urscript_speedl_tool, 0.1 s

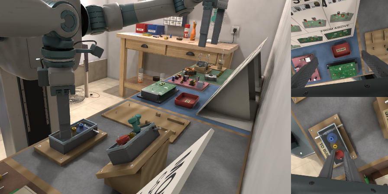R -180 283 441, 0 100 0, 41 0 -91, 25. L 243 81 782, 0 100 0, -57 0 -82, 128. Camera 342, 3 38 93, 100 -8 0

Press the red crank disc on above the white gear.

speedl(in_tool([-0.001, 0.000, -0.030, 0.00, 0.00, 0.00]), a=5) # right
rq_move(228) # right
speedl(in_tool([0.000, 0.000, 0.000, 0.00, 0.00, 0.00]), a=5) # left
rq_move(0) # left
